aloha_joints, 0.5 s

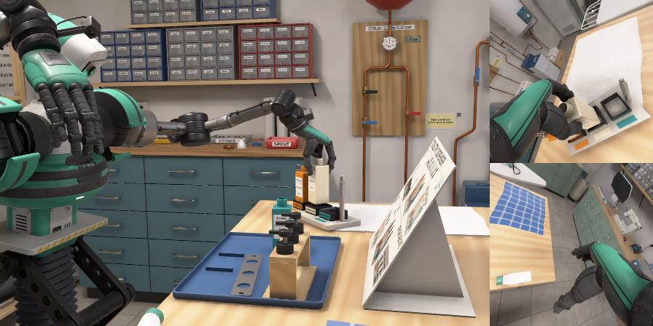R joints 116 83 -68 110 -103 103 -135, 427 -421 336, 0 0 -100, 91 -43 0, 96, tips 15 -12 123, 21 106 124, 4 106 125, -13 107 122, -28 104 102. L joints 65 71 -44 94 48 -89 61, 540 491 145, 0 0 -100, -67 -74 0, 39, tips 15 -19 124, 24 -72 126, 6 -73 125, -10 -43 56, -22 -42 51. Torso joints 255. Camera 964 -1091 435, -37 91 -16, 93 38 -2
[1.127, 1.248, -0.763, 1.648, 0.838, -1.555, 1.057, 0.40, 0.015, -0.019, 0.124, 0.024, -0.072, 0.126, 0.006, -0.073, 0.125, -0.010, -0.043, 0.056, -0.022, -0.042, 0.051, 2.025, 1.454, -1.193, 1.917, -1.793, 1.804, -2.365, 1.00, 0.015, -0.012, 0.123, 0.021, 0.106, 0.124, 0.004, 0.106, 0.125, -0.013, 0.107, 0.122, -0.028, 0.104, 0.102, 0.255]

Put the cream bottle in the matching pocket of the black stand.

[1.068, 1.248, -0.780, 1.651, 0.813, -1.502, 1.108, 0.25, 0.017, -0.040, 0.119, 0.023, -0.062, 0.123, 0.006, -0.062, 0.123, -0.011, -0.042, 0.056, -0.022, -0.042, 0.051, 2.025, 1.455, -1.193, 1.918, -1.793, 1.803, -2.365, 1.00, 0.015, -0.012, 0.123, 0.021, 0.106, 0.124, 0.004, 0.106, 0.125, -0.013, 0.107, 0.122, -0.028, 0.104, 0.102, 0.255]
